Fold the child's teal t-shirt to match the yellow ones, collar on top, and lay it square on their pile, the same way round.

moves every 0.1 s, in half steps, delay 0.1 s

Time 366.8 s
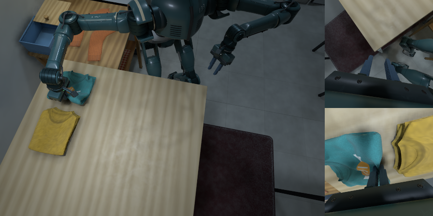C571 R378707333479598499481495402006e395660409 L570698370477592468447516583034e649648423

R501488498
R501492498
hold
hold
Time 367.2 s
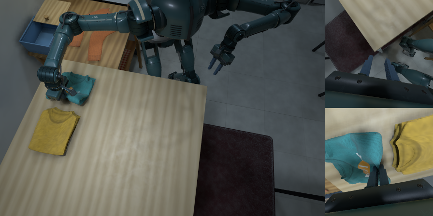C571 R378705333479598499481495402006e395661408 L570698370477592468447516583034e649647423

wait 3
R499498498
R499494496
R498490493498500501500
R499488489
R497486487
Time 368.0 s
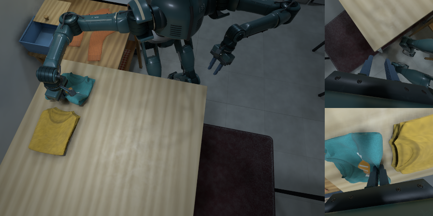C571 R378703332479598498481494402006e395661408 L570698370477592468447516583034e649647423

R496484482
R497484481498500499500
R498484477
R495484478498500501500
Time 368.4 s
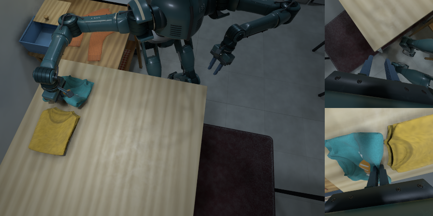C571 R377700329479598497481493402006e395660404 L570698370478592468447516583034e649647423

R494486476
R494486476498500501500
R494488474
R493490473498500501500
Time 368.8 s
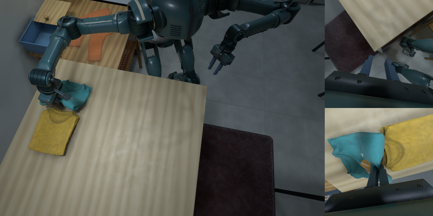C571 R376697324478598496481492402006e395659400 L570698370478592468447516583034e649647423

R493490471496498501500
R494492469
R495492470498500501500
R493494471498500501500
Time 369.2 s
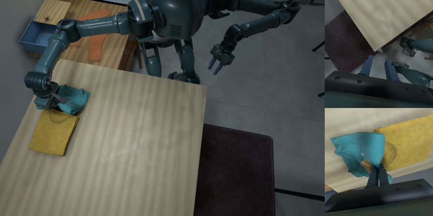C571 R375695318478597494482490402006e396658394 L570698370477592467447516583034e649647423

R493496471496500501500
R493498471496500501500
R495498472
R495498472496500501500
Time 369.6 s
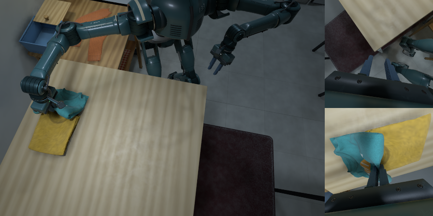C571 R374694312477597492482488402006e397657389 L570698370477592468447516583034e649647423

R493498473
R493500473496500501500
R494500476
R495500478498500501500
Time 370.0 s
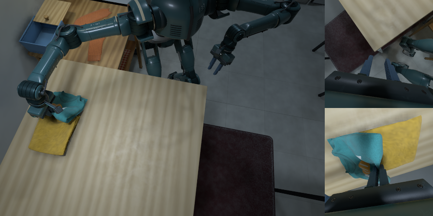C571 R372694306477597490482485403006e399656384 L570698370477592468447516583034e649647423

R496498482498500501500
R497498487
R498500491
hold
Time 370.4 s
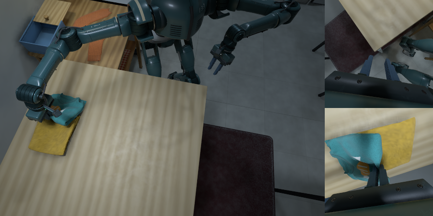C571 R372694302477597488482484403006e400655381 L570698370477592468447516583034e649647423

R499500498
hold
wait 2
R501500498498500499500
R501500496
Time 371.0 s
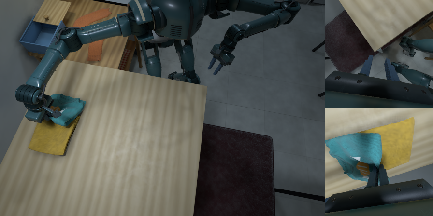C571 R371694301476596488482484403006e400655380 L570698370477592468447516583034e649647423

R500500494
R499500489498500501500
R496500484
R495502480496500501500
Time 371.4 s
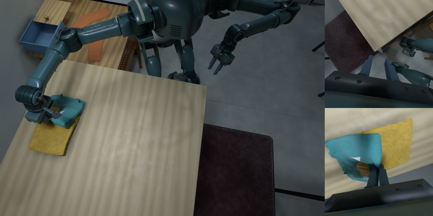C571 R371694300477596487482482403006e400655380 L570698370477592468447516583034e649647423

R496502476496500501500
R496502476496500501500
R494502474494500500500
R494504474494500500500
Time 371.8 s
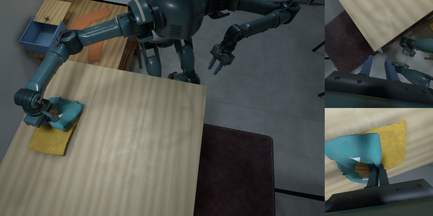C571 R370695296476596485482480404006e402655376 L570698370477592468447516583034e649647423

R494504474496500501500
R494506476495500503500
R494506476493500502500
R494506476493500502500
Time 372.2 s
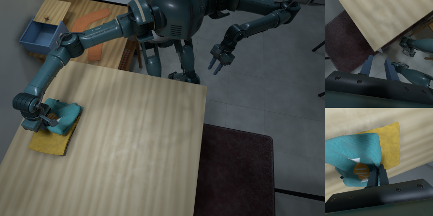C571 R369695290476595481482476404006e404654372 L570698370477592468447516583034e649647423

R496508474494500500500
R496510474494500500500
R494510476493500502500
R493510478493498502500
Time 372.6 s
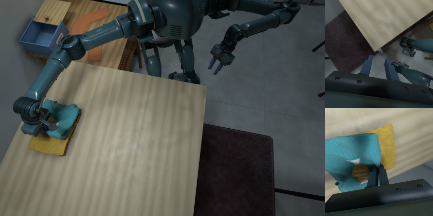C571 R368697285475594477482472406006e406654369 L570698370477592468447516583034e649647423

R493510478494500500500
R495512478494500500500
R497512479495500503500
R496512482495500503500
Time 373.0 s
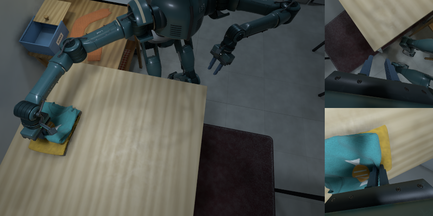C571 R367700280474593473482468407006e408655365 L570698370477592468447516583034e649647423

R498510485496500501500
R496508491
R498506493498500499500
hold
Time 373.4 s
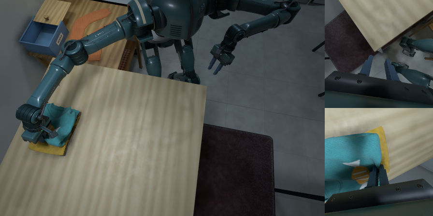C571 R366702277473592471483465408006e409655363 L570698370477592468447516583034e649647423

hold
R501500498
hold
hold
hold
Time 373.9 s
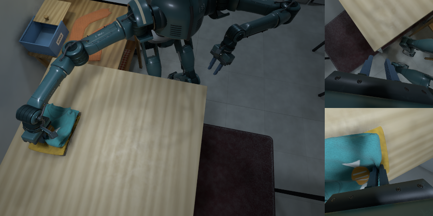C571 R366702277473592470483465408006e410655362 L570698370477592468447516583034e649647423

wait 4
R499500498498500501500
R498500493
R498502491496500501500
R501504488496500501500
R499506489496500501500
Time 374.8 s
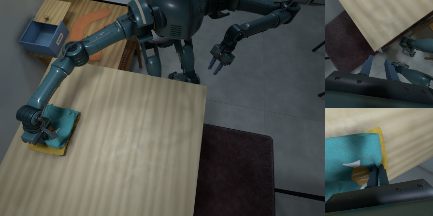C571 R366702275473591469483463409006e410655362 L570698370477592468447516583034e649647423

R499506489496500501500
R498508491495500503500
R498508491
R498508491496500501500
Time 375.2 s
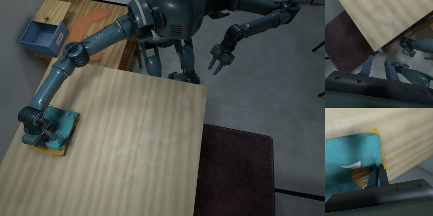C571 R366704273472590466483460410006e410656362 L570698370477592468447516583034e649647423

R500510492
R500512494496500501500
R499512496
R499510498
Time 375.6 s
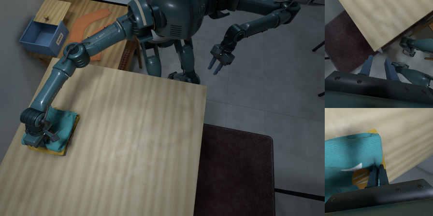C571 R366706272471588463483458411006e411657361 L570698370477592468447516583034e649647423

R501508498498500499500
hold
R499506498
hold
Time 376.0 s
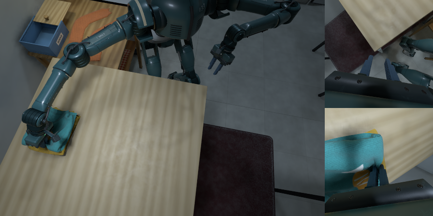C571 R366707272471588463483457411006e411657361 L570698370477592467447516583034e649647423

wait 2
R501502498
R501500498
R499498498
R499496498
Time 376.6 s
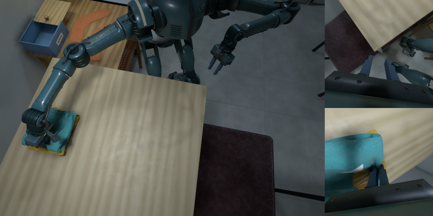C571 R366707272471588463483457411006e411657361 L570698370477592468447516583034e649648423

hold
hold
hold
R500496494500500500528
R499492489
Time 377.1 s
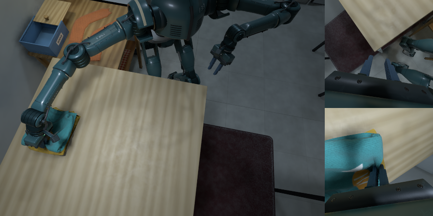C571 R365706271471588463483457411006e412657360 L570698370477592468447516583034e649647423

R499490487
R499490489
R500492494
R501492498
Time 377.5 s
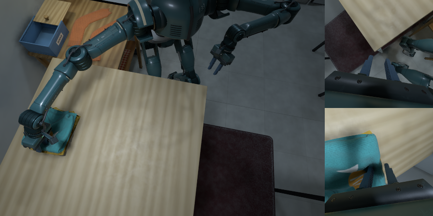C571 R365704269472588463483457411034e414656357 L570698370478592468447516583034e649647423

R500492500
R501492502
R505490503
R507484506502498499500
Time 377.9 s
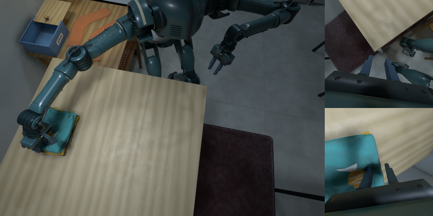C571 R366703269471588463483457411034e414656357 L570698370477592468447516583034e649647423

R508478508505498497500
R510472511505498497500
R508470517505500495500
R507470520505500495500
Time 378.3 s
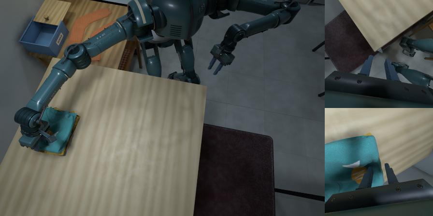C571 R367698271473590464484459410034e413654359 L570698370477592468447516583034e649647423

R507472522506498493500
R506474524508498494500
R506474526508498494500
R507476529508498494500
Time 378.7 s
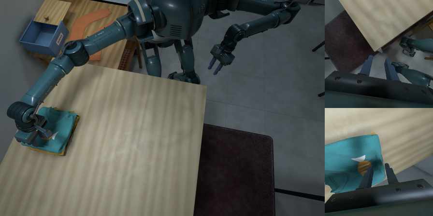C571 R368692275477592468483464408034e411653361 L570698370477592468447516583034e649647423

R508478533508498494500
R507478535507498496500
R508480533507500496500
R506484531506500493500
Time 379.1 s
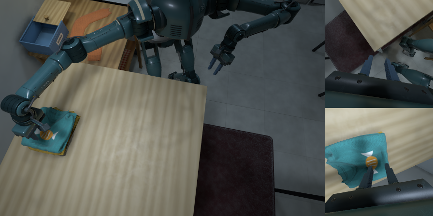C571 R370687282481594473483470406034e408652365 L570698370477592468447516583034e649647423

R506488526505498495500
R504492524505498497500
R504494516
R502496509502500499500
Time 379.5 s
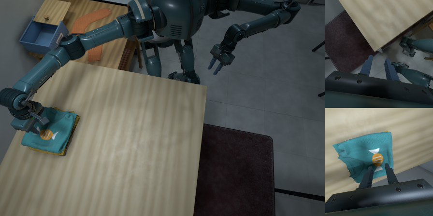C571 R371685288484596477483474405034e406652368 L570698370477592468447516583034e649647423

hold
hold
hold
R501500504500500500540
